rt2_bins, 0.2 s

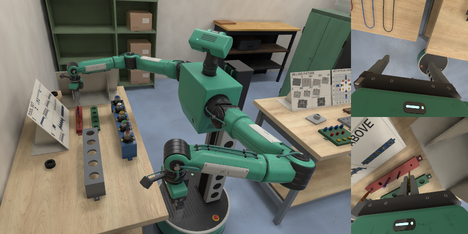R 717 -532 123, 0 0 -100, -38 -93 0, 6. L 437 547 306, 0 0 -100, 0 -100 0, 110. Base. Camera 640 979 960, -33 -76 -56, -94 34 9

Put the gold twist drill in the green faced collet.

0 109 157 143 128 127 136 255 128 128 128 128 128 128 0 128 128 128
